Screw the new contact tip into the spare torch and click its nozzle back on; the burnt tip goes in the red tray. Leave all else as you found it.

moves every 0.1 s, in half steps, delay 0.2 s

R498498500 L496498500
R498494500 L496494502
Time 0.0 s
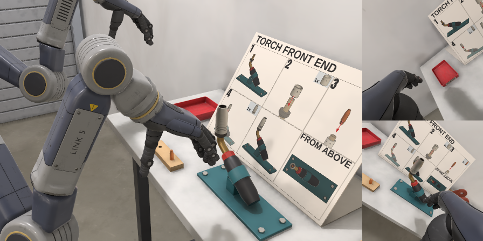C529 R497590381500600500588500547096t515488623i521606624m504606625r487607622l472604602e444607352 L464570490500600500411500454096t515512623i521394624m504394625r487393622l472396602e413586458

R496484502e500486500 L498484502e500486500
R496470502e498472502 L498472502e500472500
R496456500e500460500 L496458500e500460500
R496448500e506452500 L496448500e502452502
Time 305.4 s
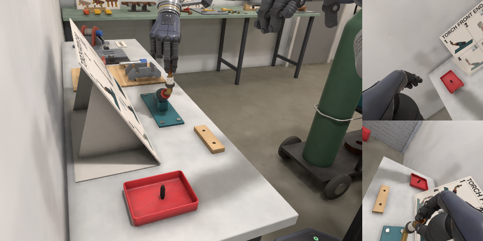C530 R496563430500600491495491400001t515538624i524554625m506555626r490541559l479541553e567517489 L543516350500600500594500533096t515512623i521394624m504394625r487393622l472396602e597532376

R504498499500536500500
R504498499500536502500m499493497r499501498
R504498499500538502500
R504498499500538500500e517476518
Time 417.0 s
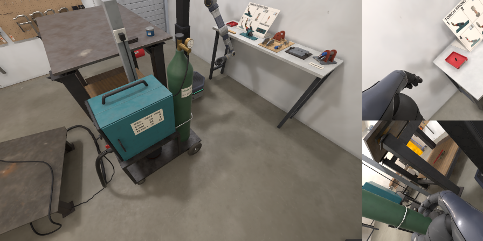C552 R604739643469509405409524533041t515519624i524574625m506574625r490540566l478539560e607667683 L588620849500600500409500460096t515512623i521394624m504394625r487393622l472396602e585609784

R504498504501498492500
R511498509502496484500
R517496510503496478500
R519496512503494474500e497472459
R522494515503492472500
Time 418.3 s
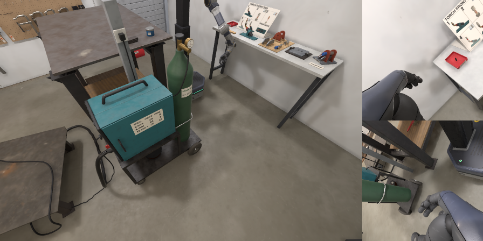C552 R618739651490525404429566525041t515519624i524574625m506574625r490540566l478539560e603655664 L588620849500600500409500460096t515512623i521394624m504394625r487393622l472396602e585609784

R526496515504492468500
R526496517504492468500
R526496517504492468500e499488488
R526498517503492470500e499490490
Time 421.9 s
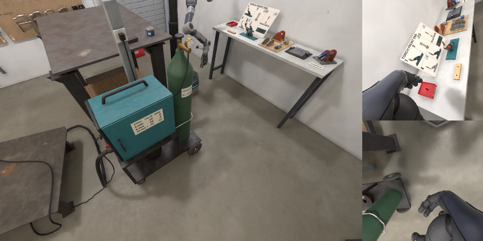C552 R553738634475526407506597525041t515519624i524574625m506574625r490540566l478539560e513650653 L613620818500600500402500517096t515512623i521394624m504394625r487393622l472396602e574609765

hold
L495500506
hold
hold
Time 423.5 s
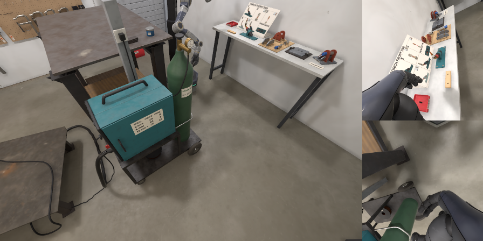C552 R520738637456526414511597524041t515519624i524574625m506574625r490540566l478539560e488650662 L617620805500600500407500537096t515512623i521394624m504394625r487393622l472396602e569609762

B489526425
B488527422
B488528420
B488529419
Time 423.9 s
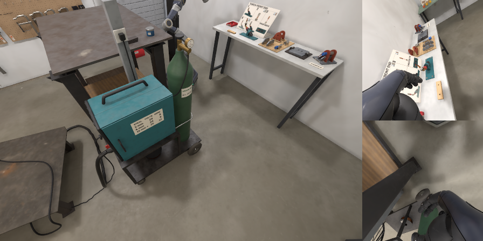C552 R491738646440526424515597521041t515519624i524574625m506574625r490540566l478539560e461650679 L617620792500600500416500554096t515512623i521394624m504394625r487393622l472396602e562609759

B487529419
B487528420
B488527422
B489526425
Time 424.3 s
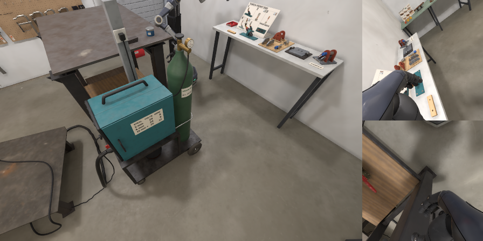C552 R452738669422526444521597516041t515519624i524574625m506574625r490540566l478539560e436650705 L615620774500600500434500575096t515512623i521394624m504394625r487393622l472396602e553609757

B489525428
B489524433
B490522438
B491519444
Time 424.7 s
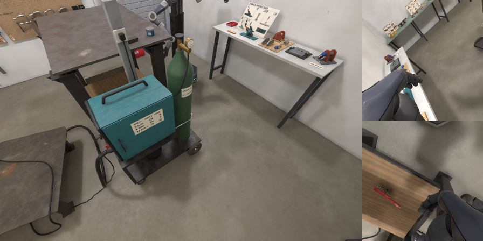C552 R427738694411526463524597511041t515519624i524574625m506574625r490540566l478539560e418650734 L609620760500600500453500588096t515512623i521394624m504394625r487393622l472396602e544609758

B492516451
B493514459
B495512467
B496509475
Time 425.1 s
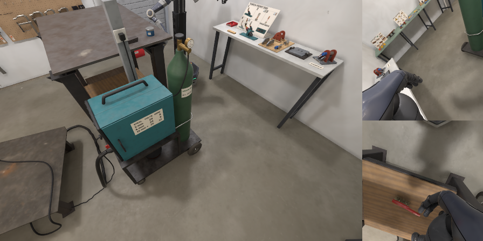C552 R413738714406526476525597507041t515519624i524574625m506574625r490540566l478539560e410650758 L603620753500600500467500594096t515512623i521394624m504394625r487393622l472396602e538609760

B497506483
B498503492
hold
hold
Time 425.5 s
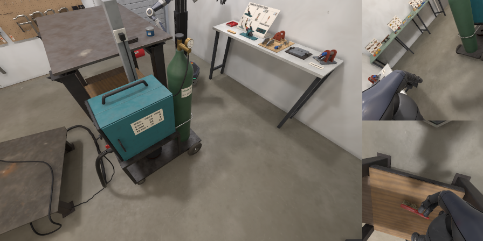C552 R407738726405526484526597505041t515519624i524574625m506574625r490540566l478539560e408650769 L600620748500600500475500597096t515512623i521394624m504394625r487393622l472396602e536609761

hold
hold
hold
L502500504
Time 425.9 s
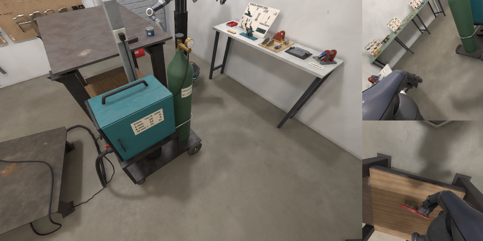C552 R407738726405526484526597505041t515519624i524574625m506574625r490540566l478539560e408650770 L600620748500600500475500597096t515512623i521394624m504394625r487393622l472396602e535609761

R500504502 L502504504
R500510502e500512498 L500510502e500512500
R502518502e500520500 L500518502e500520500
R502524502e500528500 L502524502e500526500
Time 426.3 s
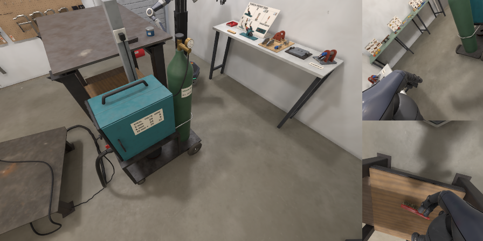C552 R407739726405526484525597505041t515519624i524574625m506574625r490540566l478539560e408650770 L600620748500600500475500597096t515512623i521394624m504394625r487393622l472396602e535610761

R500530502e500532500 L502532504e500532500
R502536502e500538498 L502538504e500540500
R502542502e502542498 L502544502e498544500
R500548502e504546498 L502548502e498548502
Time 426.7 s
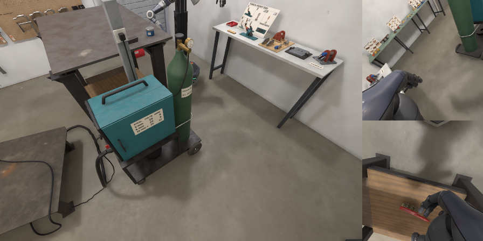C552 R407745726405526484526597505041t515519624i524574625m506574625r490540566l478539560e408656770 L600627748500600500475500597096t515512623i521394624m504394625r487393622l472396602e535615761

R500546502e502544498 L500546504e498546502
R502542502e500542498 L500542504e498544500
R502540502e500542500 L502542504e500542500
R502540502e502542500 L502542502e500542500
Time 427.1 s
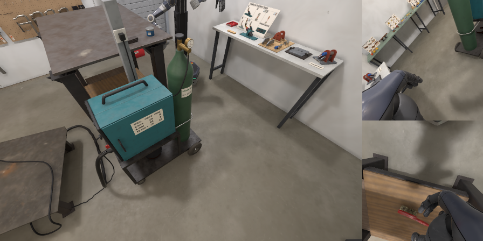C552 R407756726405526484525597505041t515519624i524574625m506574625r490540566l478539560e408665770 L600637748500600500475500597096t515512623i521394624m504394625r487393622l472396602e535625761

R500536502e500540500 L502538502e500540500
R500536502e500540500 L502538504e500540500
R500536502e500540500 L502536504e500538500
R502538502e500540498 L502538502e500540500
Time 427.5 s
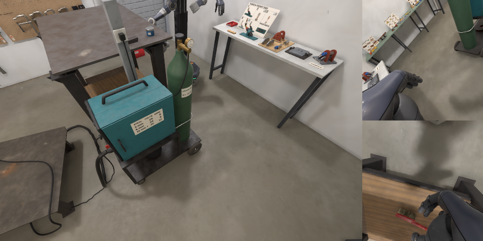C552 R407765726405526484525597505041t515519624i524574625m506574625r490540566l478539560e408675770 L600646748500600500475500597096t515512623i521394624m504394625r487393622l472396602e535634761

R502538502e500540498 L502538502e500540500
R502540500e502542498 L502542502e498542500
R500540500e502540500 L500540504e498542500
R500534502e500538500 L500536504e500538500
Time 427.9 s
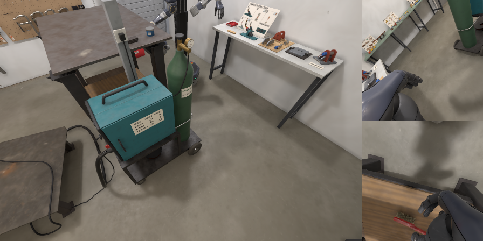C552 R407773726405526484525597505041t515519624i524574625m506574625r490540566l478539560e408683770 L600655748500600500475500597096t515512623i521394624m504394625r487393622l472396602e535643761

R500532502e498536500 L502534502e500536500
R500538502e500540498 L502540502e500540500
R502540502e500542498 L502540504e500542500
R502542502e500544500 L502542504e500544500
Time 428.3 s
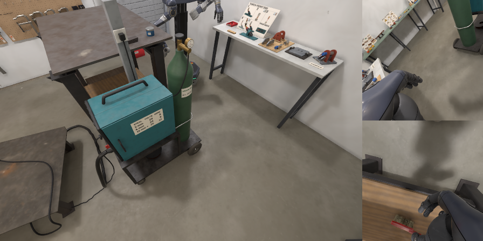C552 R407781726405526484526597505041t515519624i524574625m506574625r490540566l478539560e408692770 L600663748500600500475500597096t515512623i521394624m504394625r487393622l472396602e535652761

R500540502e500542500 L502540502e500542500
R500540502e502542500 L500542502e498542500
R500538502e502540498 L500540502e498542500
R502538502e500540498 L502538502e500540500
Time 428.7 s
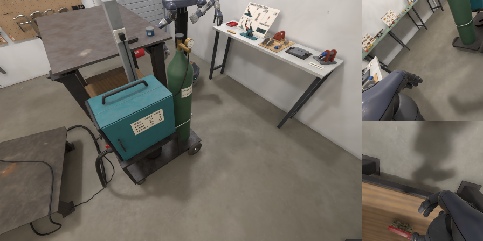C552 R407791726405526484525597505041t515519624i524574625m506574625r490540566l478539560e408701770 L600673748500600500475500597096t515512623i521394624m504394625r487393622l472396602e535661761

R502538500e500542498 L502538504e500540500
R500540500e500542500 L502542504e500542500
R500538502e500540500 L500538502e500540500
R500536502e500540500 L500538502e500540500
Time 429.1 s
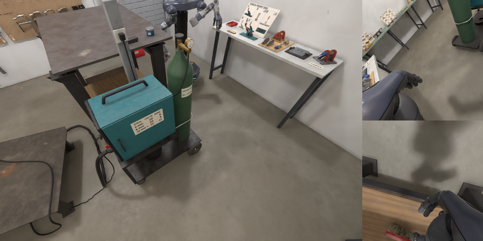C552 R407799726405526484525597505041t515519624i524574625m506574625r490540566l478539560e408710770 L600681748500600500475500597096t515512623i521394624m504394625r487393622l472396602e535670761

R500540502e500542500 L502540502e500542500
R502542502e500544498 L502544502e500544500
R502540500e500544498 L502542502e500542500
R500540500e500542500 L500542502e500542500
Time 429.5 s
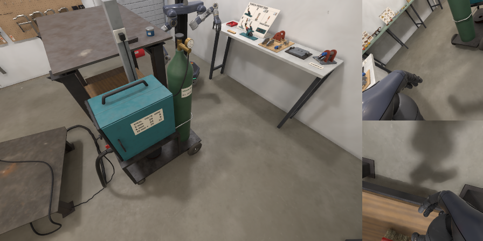C552 R407808726405526484526597505041t515519624i524574625m506574625r490540566l478539560e408719770 L600690748500600500475500597096t515512623i521394624m504394625r487393622l472396602e535679761

R500540502e500542500 L500540504e500542500
R502542502e502544500 L502542504e500544500
R500540502e500542500 L502540502e500540500
R500534500e498538500 L502536502e500538500
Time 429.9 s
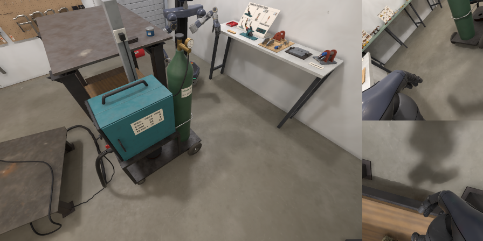C552 R407819726405526484526597505041t515519624i524574625m506574625r490540566l478539560e408729770 L600700748500600500475500597096t515512623i521394624m504394625r487393622l472396602e535688761

R500528500e496534500 L500530502e502534500
R502522502e496528500 L500524502e502528498
R500516502e498520500 L502516502
R500508500e500510500 L502508502
